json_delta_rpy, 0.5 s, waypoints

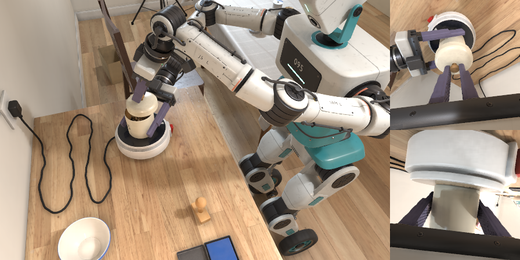R 652 -32 997, 66 69 -30, -72 69 0, 86. L 627 -35 1123, 33 -25 -91, 58 81 -1, 19. Camera 664 619 1689, -20 -63 -75, -96 30 0

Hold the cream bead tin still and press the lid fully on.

{"right": {"position": {"x": -0.1, "y": 0.0, "z": -0.1}, "rotation": {"roll": 0.0, "pitch": 0.0, "yaw": -0.1}, "grip": 0.57}, "left": {"position": {"x": 12.3, "y": -12.9, "z": -20.8}, "rotation": {"roll": -0.2, "pitch": -0.9, "yaw": 0.6}, "grip": 0.06}}
